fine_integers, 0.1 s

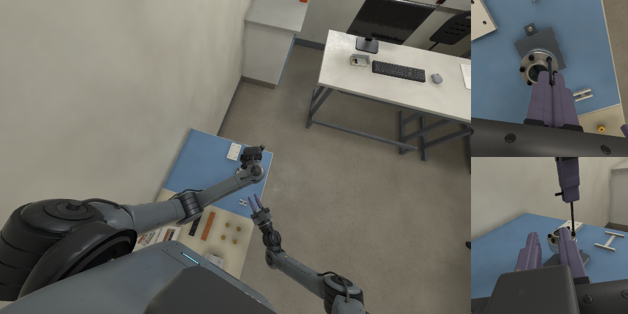R 309 -21 181, 62 79 0, 79 -62 0, 24. L 435 68 191, 0 0 -100, -39 -92 0, 4. Base. Camera 207 25 1013, 29 16 -94, 47 -88 0
30885,-2054,18092,-16790,-8182,-16769,2374,43495,6850,19090,30772,-6263,-58,444,0,0,0

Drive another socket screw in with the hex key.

30855,-2029,18096,-16795,-8182,-16762,2374,43455,6904,18605,30753,-6257,-24,5,3,-18,-5
